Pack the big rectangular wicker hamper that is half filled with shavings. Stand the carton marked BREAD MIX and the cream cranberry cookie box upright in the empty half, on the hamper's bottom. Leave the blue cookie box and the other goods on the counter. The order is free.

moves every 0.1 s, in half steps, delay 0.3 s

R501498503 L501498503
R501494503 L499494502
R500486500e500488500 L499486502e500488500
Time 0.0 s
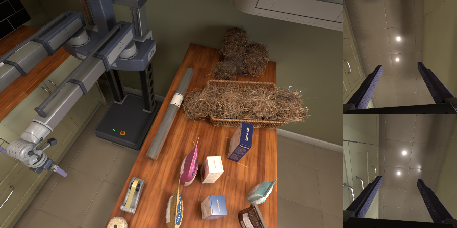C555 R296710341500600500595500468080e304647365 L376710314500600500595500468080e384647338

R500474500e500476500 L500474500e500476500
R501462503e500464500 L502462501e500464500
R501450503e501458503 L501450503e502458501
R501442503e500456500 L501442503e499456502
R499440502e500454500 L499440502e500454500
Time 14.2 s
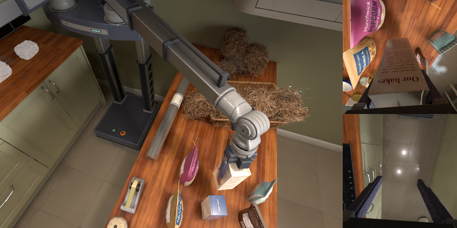C555 R296654341500600500595500468080e304591365 L556653296502597478600500510057e541591331

hold
hold
hold
L503496505500498500500
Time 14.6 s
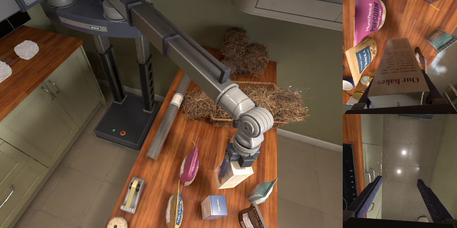C555 R296653341500600500595500468080e304590365 L556651296502598478600500510057e541590331

L516496516500494500500
L541496537500488500500
L567496560500480500500
L588496584500470500500
L608496607500464500500
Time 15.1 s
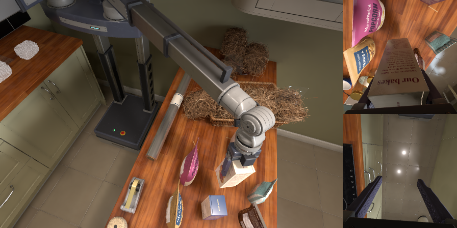C555 R296653341500600500595500468080e304590365 L560651299503598478599500514057e544590333

L621496631500458500500
L631496651502452501500
L637496672503448499500
L634496688501446498500
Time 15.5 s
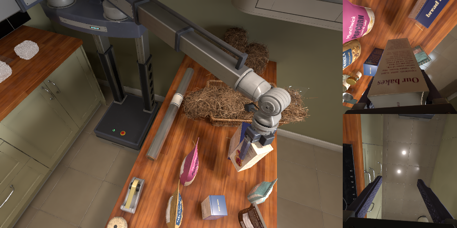C555 R296653341500600500595500468080e304590365 L579651316507598479594501534057e556590346

L625496701501444498500
L614496708500442500500
L599496710500444500500
L585496707501446498500
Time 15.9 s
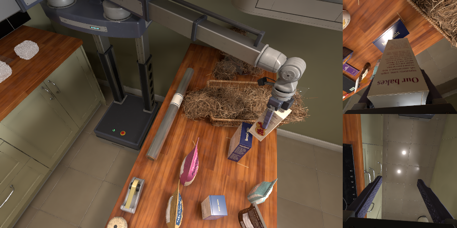C555 R296653341500600500595500468080e304590365 L612651359515598485570500571056e582590383

L571496700501448498500
L554496682501452498500
L541496663501458498500
L529496642501464498500
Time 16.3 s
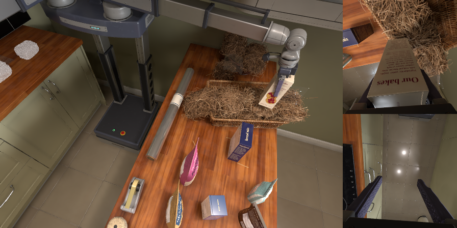C555 R296652341500600500595500468080e304590365 L629651397519598491541501591056e593590410

L519496614501470498500
L511496582503478499500
L506496552503486499500
L501496523
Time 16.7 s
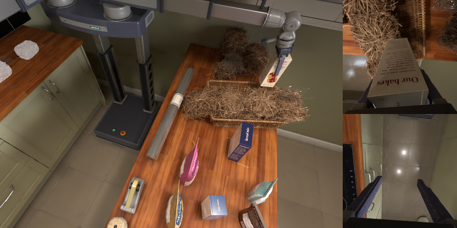C555 R296652341500600500595500468080e304590365 L638651430522598497512501599056e600590438

hold
hold
hold
hold
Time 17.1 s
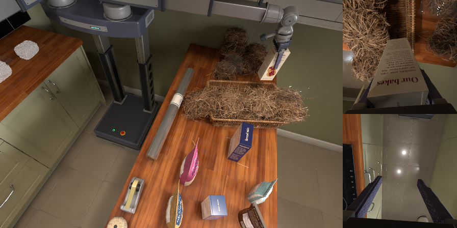C555 R296652341500600500595500468080e304590365 L639651440522597499503500600056e601590447

L496496501
L494496500
hold
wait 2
L497498501
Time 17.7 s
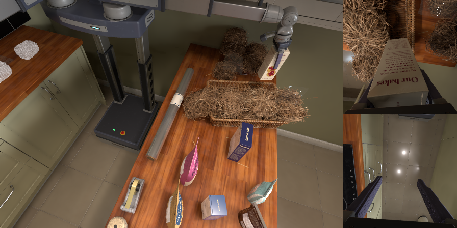C555 R296652341500600500595500468080e304590365 L639651440522597500504500600056e600590446

R497506501e500508500 L497502501e499508502
R497516501e500516500 L497512501e499516502
R496528499e500528500 L497524501e499528502
R496538499e500538500 L497534501e499538502
R497548501e500544500 L496544501e502544501
R497556501e499546502 L496552501e504546499
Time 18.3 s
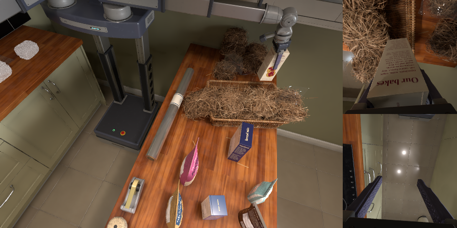C555 R296654341500600500595500468080e304591365 L639653440522597499504500600056e600591446

R497558501e500546500 L497554501e506546500
R497556501e500544500 L498552499e504544501
R497558501e500544500 L498552499e502544501
R497556501e500544500 L496552501e500544500
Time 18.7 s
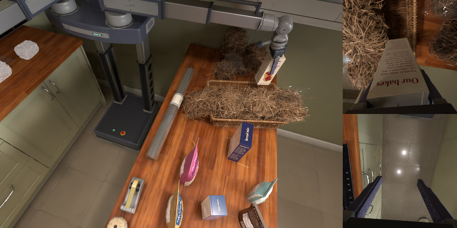C555 R296663341500600500595500468080e304600365 L639662440522598500504500600056e601600446

R496558499e500544500 L497554501e502544501
R498558499e500544500 L497554501e502544501
R497558501e500544500 L497552501e502544501
R497556501e500544500 L497552501e499544502
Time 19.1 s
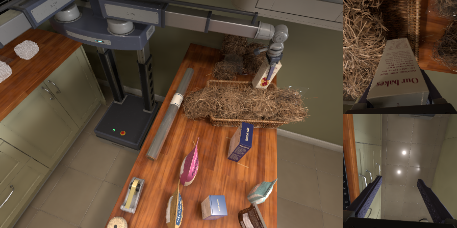C555 R296673341500600500595500468080e304610365 L639672440521598499504500600056e601610446

R497558501e500546500 L497554501e500546500
R497560501e500546500 L498554499e502546501
R497558501e500544500 L498552499e502544501
R498558499e500546500 L496552501e500546500
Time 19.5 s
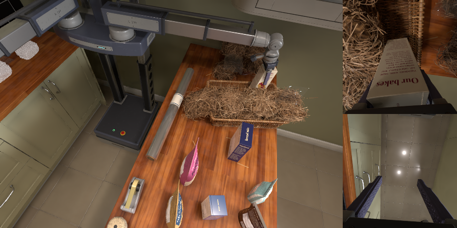C555 R296683341500600500595500468080e304620365 L639682440521598500504500600056e601620446

R498558499e500544500 L496552501e499544502
R497556501e500544500 L497552501e500544500
R497554501e500546500 L498548499e500546500
R497544501e500544500 L498540499e496544501
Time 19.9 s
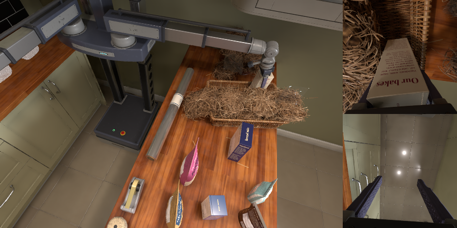C555 R296694341500600500595500468080e304633365 L639693440521598500504500600056e601633447

R498532499e500532500 L497526501e496532501
R498516499 L497512501
hold
R497498501
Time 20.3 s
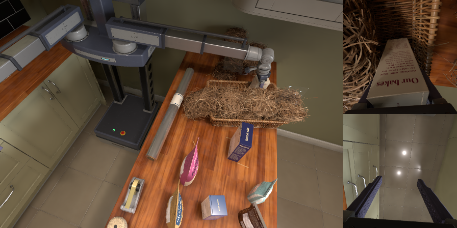C555 R296704341500600500595500468080e304642365 L639703440522597500504500600056e600642446

hold
hold
hold
L497498501500500500524
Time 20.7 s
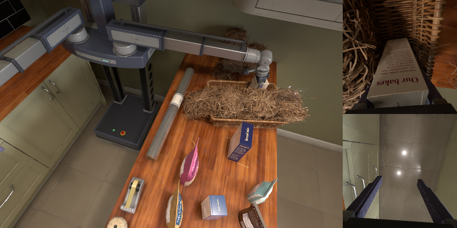C555 R296705341500600500595500468080e304642365 L639703440523597500504500600056e600642446

hold
hold
hold
hold
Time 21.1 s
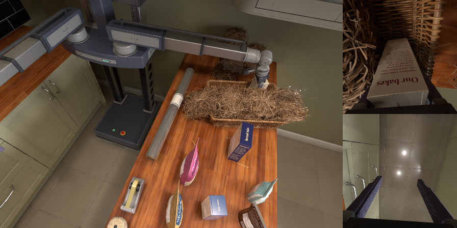C555 R296705341500600500595500468080e304642365 L639704440523597500504500600056e600642446

L498496499
hold
hold
hold
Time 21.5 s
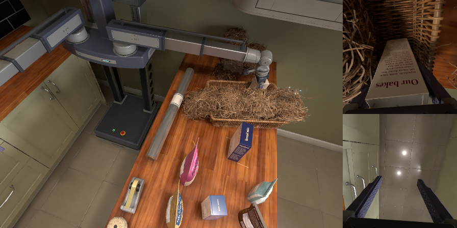C555 R296705341500600500595500468080e304642365 L639704440523597500504500600078e600642447

hold
hold
hold
L499496502
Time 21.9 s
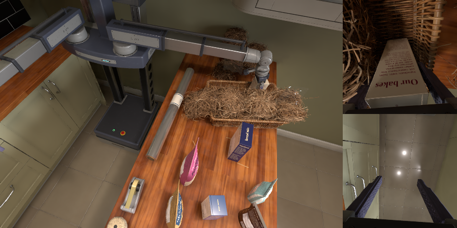C555 R296705341500600500595500468080e304642365 L639704440523597500504500600080e600642446

hold
hold
hold
hold
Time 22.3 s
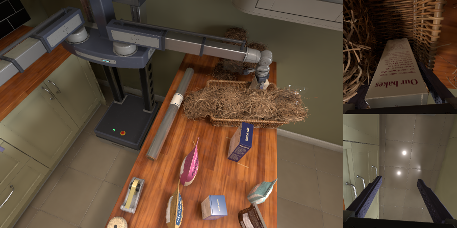C555 R296705341500600500595500468080e304642365 L639704440523597500504500600080e600642447

R498490499e500492500 L497488501e501492503
R498478499e500478500 L497474501e501478503
R497462501e500464500 L497460501e500464500
R497450501e499458502 L498448499e497458501
R497440501e500454500 L498438499e494454500
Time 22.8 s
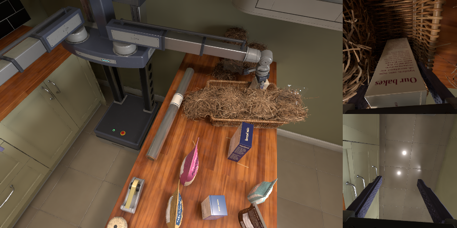C555 R296704341500600500595500468080e304642365 L639703440523597499504500600080e600642447

R497440501e500454500 L498438499e495454503
R497442501e500456500 L497440501499500502500e497456501
R498442499e500456500 L497440501e499456502
R498442499e500454500 L497440501e499454502
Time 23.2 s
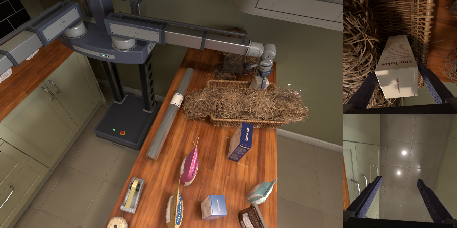C555 R296693341500600500595500468080e304631365 L639692440524597499504500600080e600631447

R497440501e500456500 L497440501e498456499
R497442501e500456500 L497440501e500456500
R497446501e500456500 L497446501e502456501
R498458499e500458500 L498456499e506458500
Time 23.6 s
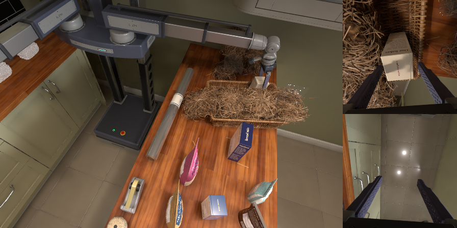C555 R296684341500600500595500468080e304623365 L639683440524597499504500600080e600623447

R498474499 L498474499
hold
hold
R497500501
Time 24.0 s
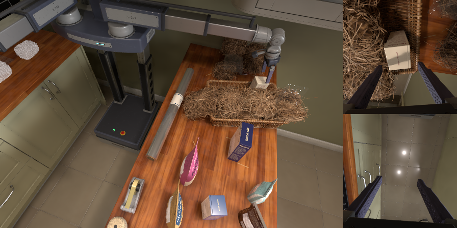C555 R296675341500600500595500468080e304612365 L639674440522597499504500600080e601612447

hold
hold
L497496497500502500500
L493496483502510501500
L487498462504520501500
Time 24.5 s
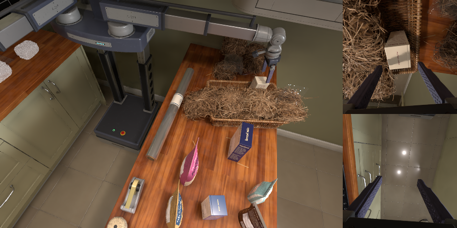C555 R296675341500600500595500468080e304613365 L639674440522597499504500600080e601613447

L483498437505534504500
L473500415507546504500
L466500394510558508500
L456500378510568508500
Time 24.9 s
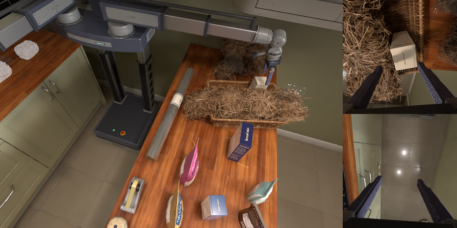C555 R296675341500600500595500468080e304613365 L638674434521598499514498599080e600613443

L447500367510576508500
L436500361510582508500
L429498359510584508500
L424498359508586507500
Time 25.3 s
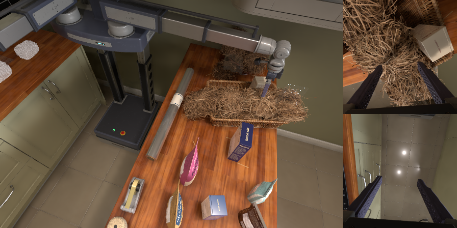C555 R296675341500600500595500468080e304613365 L630675411515599497556494582080e598613425

L420498366508584509500
L419498374508580509500
L423498390506572508500
L430496407504562506500
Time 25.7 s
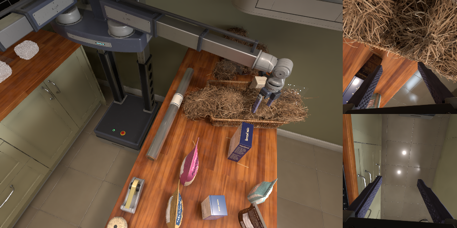C555 R296675341500600500595500468080e304613365 L615675381508600497594493533080e590613399

L437496422503552505500
L450496441501540504500
L466496463501528504500
R499498502 L482496484499514502500
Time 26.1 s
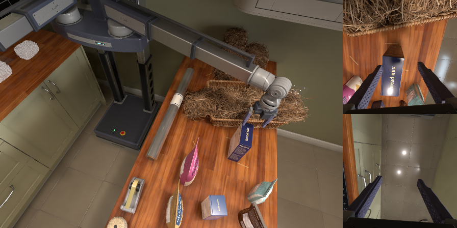C555 R296675341500600500595500468080e304613365 L599676358502600500599498483080e580613376

hold
hold
L497496501500500500500
hold
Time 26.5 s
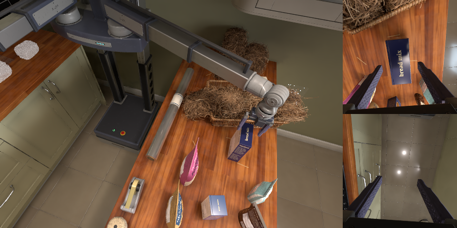C555 R296675341500600500595500468080e304613365 L594676351500600500594500466080e575613368

R497502501 L497500501
R497512501e500512500 L499510502e500512500
R497526501e500528500 L499524502e500528500
R497540501e500538500 L499538502e500538500
R497552501e500546500 L497550501e500546500
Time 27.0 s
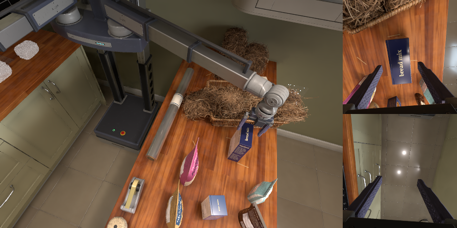C555 R296676341500600500595500468080e304614365 L594676351500600500594500466080e575614368

R497558501e500546500 L497556501e500546500
R499556502e500544500 L497554501e500544500
R499556502e500544500 L497554501e500544500
R497556501e500544500 L497554501e500544500
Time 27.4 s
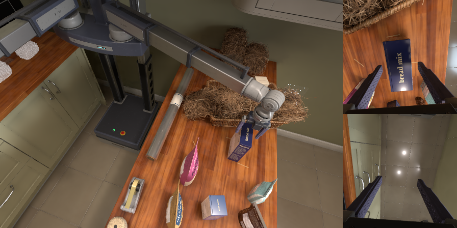C555 R296683341500600500595500468080e304620365 L594683351500600500594500466080e575620368

R497556501e500544500 L497554501e500544500
R497556501e500544500 L499554502e500544500
R499550502e500544500 L499548502e500544500
R499538502e500540500 L499536502e500540500
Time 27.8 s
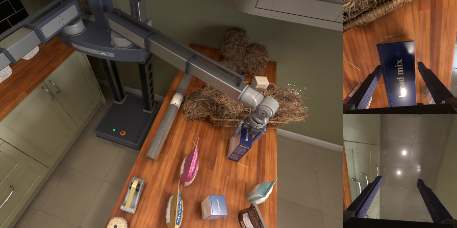C555 R296694341500600500595500468080e304633365 L594695351500600500594500466080e575633368

L497516501
R497502501
hold
hold
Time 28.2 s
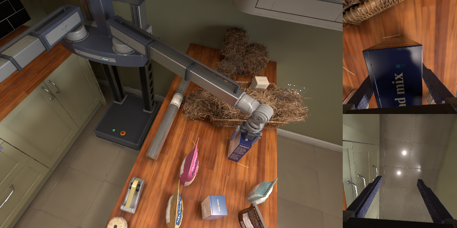C555 R296703341500600500595500468080e304641365 L594704351500600500594500466080e575641368

hold
L497498501500500500469
hold
hold
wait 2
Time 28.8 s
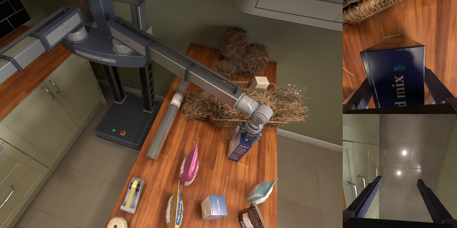C555 R296703341500600500595500468080e304640365 L594703351500600500594500466080e575640368

hold
L499496502
L499496502500500500495
hold
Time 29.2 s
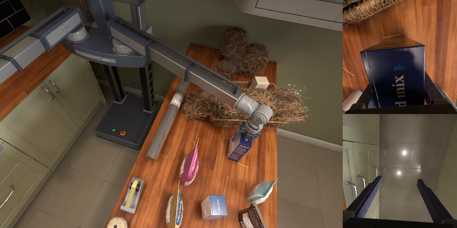C555 R296703341500600500595500468080e304640365 L594703351500600500594500466055e575640368

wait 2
R497492501 L497490501
R497482501e500484500 L497480501e498484499
R497470501e500472500 L497468501e500472500
R497460503e500462500 L497456501e500462500
